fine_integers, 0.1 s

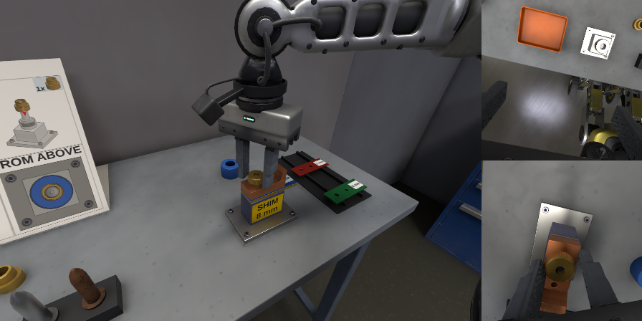R 353 -202 107, 0 0 -100, 90 44 0, 36. L 299 373 348, 0 0 -100, 0 -100 0, 110. Base. Head -29 33. Camera 118 -43 319, 73 -41 -54, -49 -87 0
35300,-20203,10713,-16527,-26658,-9,3629,29932,37323,34829,31416,11,12,11000,0,0,0,-5070,5742

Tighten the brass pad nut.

35288,-20199,10714,-9717,-29822,10,3629,29930,37324,34832,31417,12,11,11000,-7,1,-2,-5060,5741
